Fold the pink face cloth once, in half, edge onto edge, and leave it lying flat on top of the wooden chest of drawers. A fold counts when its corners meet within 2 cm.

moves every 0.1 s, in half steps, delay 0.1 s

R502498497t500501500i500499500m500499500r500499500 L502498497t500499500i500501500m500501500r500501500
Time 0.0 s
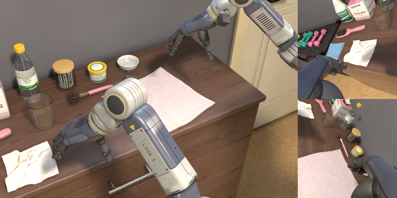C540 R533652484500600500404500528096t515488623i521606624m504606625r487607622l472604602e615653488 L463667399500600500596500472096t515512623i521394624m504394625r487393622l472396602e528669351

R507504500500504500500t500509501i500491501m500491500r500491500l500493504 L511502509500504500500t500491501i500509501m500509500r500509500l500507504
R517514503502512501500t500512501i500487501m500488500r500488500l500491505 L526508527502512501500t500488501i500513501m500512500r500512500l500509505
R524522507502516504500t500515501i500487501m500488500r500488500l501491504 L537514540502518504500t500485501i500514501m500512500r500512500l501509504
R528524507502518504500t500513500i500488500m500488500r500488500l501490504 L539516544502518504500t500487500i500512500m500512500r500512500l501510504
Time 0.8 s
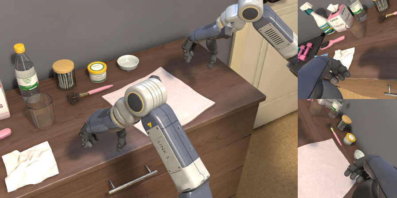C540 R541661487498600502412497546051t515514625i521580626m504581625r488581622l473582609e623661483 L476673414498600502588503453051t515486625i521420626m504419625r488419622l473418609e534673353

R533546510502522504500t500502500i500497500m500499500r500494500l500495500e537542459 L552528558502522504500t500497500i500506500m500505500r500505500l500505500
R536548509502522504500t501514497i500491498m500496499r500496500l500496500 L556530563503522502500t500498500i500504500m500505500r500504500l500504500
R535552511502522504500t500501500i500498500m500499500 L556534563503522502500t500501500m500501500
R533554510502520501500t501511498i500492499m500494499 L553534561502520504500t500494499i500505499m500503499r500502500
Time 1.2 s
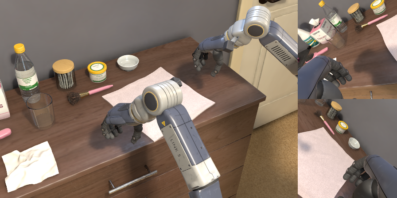C540 R548672490495600504420494560030t515526623i521570625m504574625r488572622l472574609e631671473 L487680427496600504579506439036t515479625i521429626m504428625r488427622l472426609e539676354

R532552509502518501500t499496501i500501500m500497500e507560428 L547534555501518503500t500497500i500501500m500501500
R529550510502516501500t500506499i500497500e491566419 L542532547502516501500t500495499i500502499m500502500
R524546507502514501500t499495501i500504501e483560418 L539528541503514502500t500501500i500498500m500500501
R522540506502512501500t500496501e477552420 L535526536503512502500
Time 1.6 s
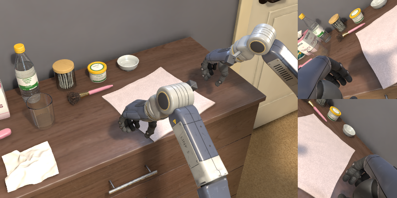C540 R554684493495600505429493570025t515528623i521567625m504570625r488571622l472573609e633684457 L497687439495600505570507429029t515475624i521432625m504430625r488429622l472427609e543678356

R520538505502510501500e478542427 L530524531502510501500m500499500
R519534504502508501500e471536430 L527522529502508501500
R513524501502506501500e471526446 L519514520502506501500
Re483512474
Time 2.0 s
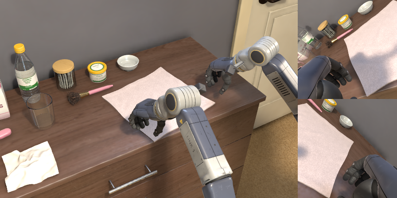C540 R558692494494600506435491575032t515524625i521571626m504570625r488571622l472573609e627694441 L503692447494600506565509425032t515477624i521430625m504429625r488429622l472427609e545679357

hold
R501498498
hold
hold
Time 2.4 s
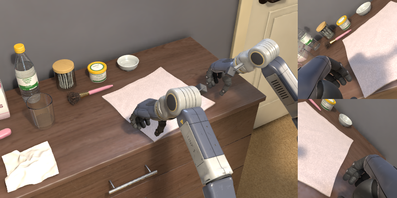C540 R558693495494600507435491576032t515524625i521571626m504570625r488571622l472573609e625695437 L503693447494600507565509424032t515477624i521430625m504429625r488429622l472427609e546679357

L502498497
R503496495 L503496495
hold
hold
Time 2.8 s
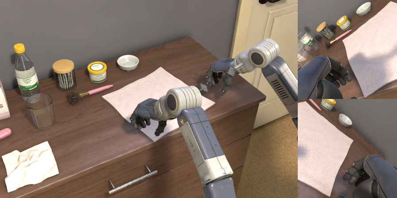C540 R559692494494600507435491576032t515524625i521571626m504570625r488571622l472573609e625695437 L503692447494600507565509424032t515477624i521430625m504429625r488429622l472427609e546679357

hold
R484514491e481508485 L510514510
R470530485e464516463 L518530522
R472540484e457518443 L516540521
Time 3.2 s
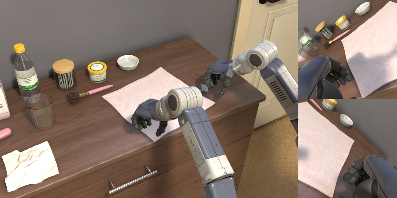C540 R556695493494600507435491576032t515524625i521571626m504570625r488571622l472573609e624696436 L505695449494600507565509424032t515477624i521430625m504429625r488429622l472427609e546679358

R483544490e458514432 L511544513500498500500
R492542493e462510434 L509542505
R499534495e468504447 L504534500
R502518497e482502471 L501518498
